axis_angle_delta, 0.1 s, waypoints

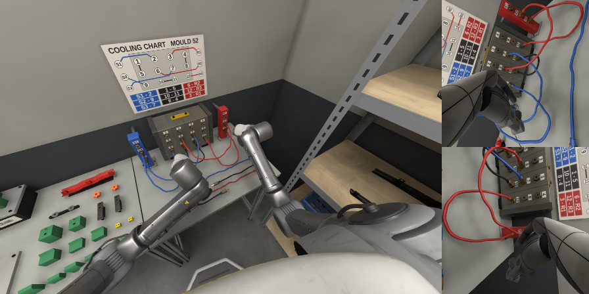R 685 -344 141, 45 -45 -77, 71 70 1, 11, tips 17 31 122, 18 70 124, 6 47 80, -11 43 72. L 551 40 145, 21 44 -87, -95 31 -7, 10, tips 17 -32 122, 18 -69 124, 7 -47 80, -11 -44 72. Base. Camera 131 -27 713, 65 -22 -73, -32 -95 0

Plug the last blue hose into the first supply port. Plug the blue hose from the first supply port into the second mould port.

right position: -2.7 -0.6 -2.4; rotation: -0.03 -0.01 -1.00 11.3; gripper: 1.1; thumb: 0.0 0.0 0.0; index: -0.1 -0.1 0.0; middle: 0.0 0.0 0.0; ring: 0.0 0.0 0.0
left position: -3.0 2.6 -1.6; rotation: -0.11 0.20 0.97 12.1; gripper: 0.9; thumb: 0.0 0.0 0.0; index: 0.0 0.0 0.0; middle: 0.0 0.0 0.0; ring: 0.0 0.0 0.0
base: 0.0 0.0 0.0
